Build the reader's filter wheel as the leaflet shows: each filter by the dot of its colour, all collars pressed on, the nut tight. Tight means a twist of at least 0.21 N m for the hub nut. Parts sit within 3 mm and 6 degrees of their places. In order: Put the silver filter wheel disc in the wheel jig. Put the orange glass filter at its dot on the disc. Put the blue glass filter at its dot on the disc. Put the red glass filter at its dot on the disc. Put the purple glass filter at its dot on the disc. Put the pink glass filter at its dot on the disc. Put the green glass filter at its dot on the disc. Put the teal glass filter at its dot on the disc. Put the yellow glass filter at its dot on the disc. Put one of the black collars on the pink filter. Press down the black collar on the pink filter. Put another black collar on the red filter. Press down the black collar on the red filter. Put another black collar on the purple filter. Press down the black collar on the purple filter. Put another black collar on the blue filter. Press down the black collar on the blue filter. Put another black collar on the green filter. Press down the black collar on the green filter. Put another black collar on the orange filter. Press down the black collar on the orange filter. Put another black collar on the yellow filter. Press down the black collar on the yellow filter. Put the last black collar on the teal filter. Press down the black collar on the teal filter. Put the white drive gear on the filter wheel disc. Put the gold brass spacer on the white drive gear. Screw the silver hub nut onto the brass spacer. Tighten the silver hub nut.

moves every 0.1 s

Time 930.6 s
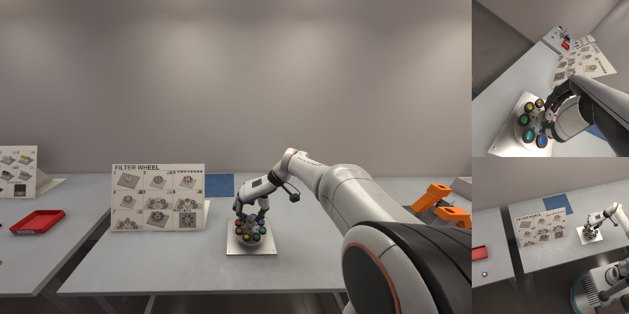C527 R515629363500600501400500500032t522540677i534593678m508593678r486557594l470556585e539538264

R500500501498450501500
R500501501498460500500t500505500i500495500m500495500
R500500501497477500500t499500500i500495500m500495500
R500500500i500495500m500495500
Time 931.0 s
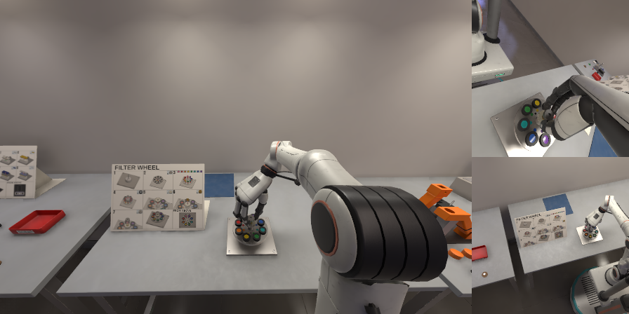C527 R515629363499600500412500453024t522543677i534588678m508588678r486557594l470556585e540541281

R500500499498502500500t499502500i500499500m501500500
R500500499500516499500t501514496i499496498m500497498r500500498l500500498
R501500499500535499500t503526492i498491496m500492495r500500496l500500496
R501499499500545500500t504533488i497486495m499486493r500500496l501500496
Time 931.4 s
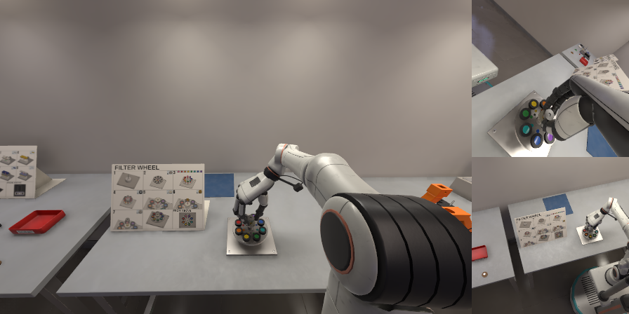C527 R515629363501600498401500486020t521545676i534586678m509587677r486557591l470556582e540540276

R500499498501547501500m499486494r500500496l501501496
R500499498502546500500r500500496l501501496
R500499499502542500500r500500496
R500499499502539500500r500501496l500501497
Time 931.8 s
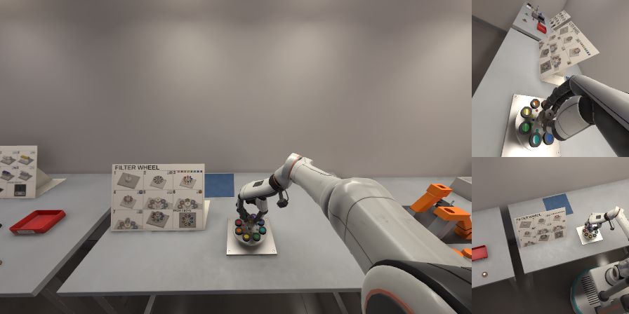C527 R515629363499600497414501550019t521546676i534586678m508586677r486557586l470557578e538538255

R500499499503534499500t505530489r500501496l500501497
R500499499503529499500
R500499499502526499500r499501496l500501497
R501500499501524499500
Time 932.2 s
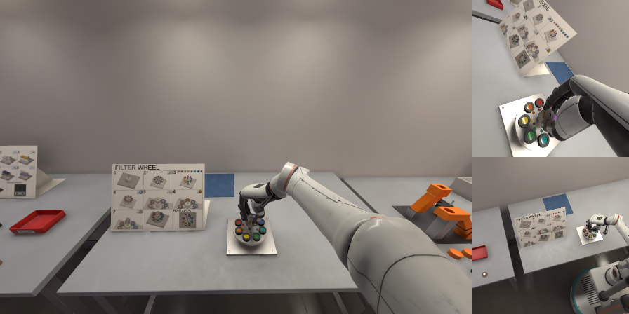C527 R515629363499600499443500582019t521546676i534586678m508587677r486558581l469558574e538540240

R501499500501518499500
R501499500501509499500t505529490i497485495r500502499l500501499
hold
hold
Rt506530490r499502499
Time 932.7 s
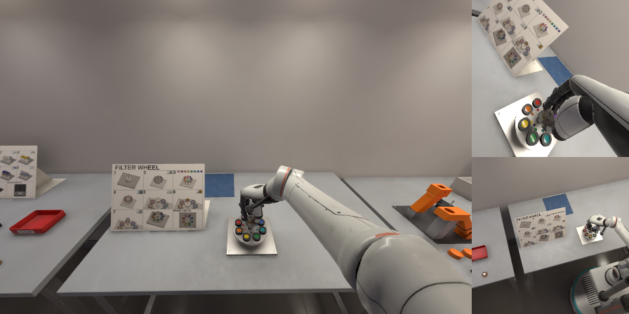C527 R515629363500600500454500589019t521546676i533586678m509587677r486560580l469560573e539541235

hold
hold
R501500500500509500500t506531488m499484493
R501500500500518500500
R501500500500521500500t505529490m500486494
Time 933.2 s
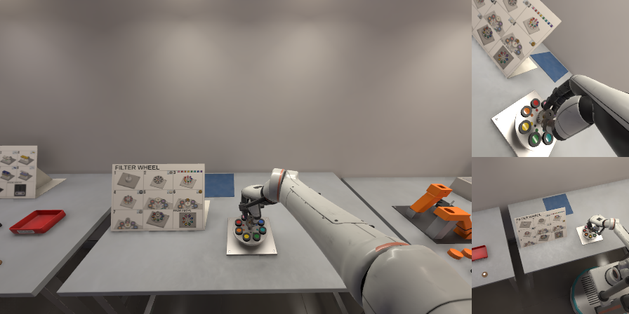C527 R515629363499600500470500595019t521546676i533586678m508587677r485561579l469560573e541541233

R501500500500521499500t506530489m500485493
R501500500500521499500
R501500499500521499500t506526491i498487495m499486494l500500499
R501500499500521499500t506524492i498488496m499487495
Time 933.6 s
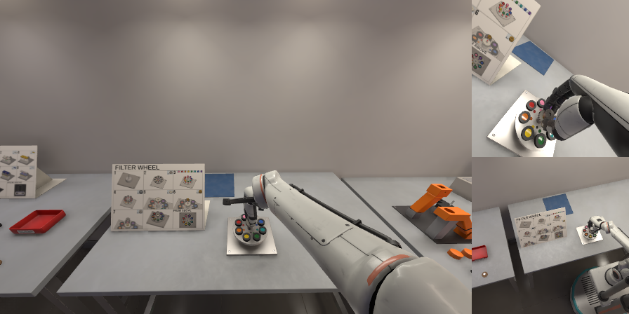C527 R515629363499600500501500600018t522547676i534585677m509588678r485561579l468560572e545542231

R502500500500522499500
R503500500499522499500t505526491i497488496m499484493l501500500
R503499500499520499500t505529489i497487495m499483492
R502499500500512499500t506531489i497486495m499483492
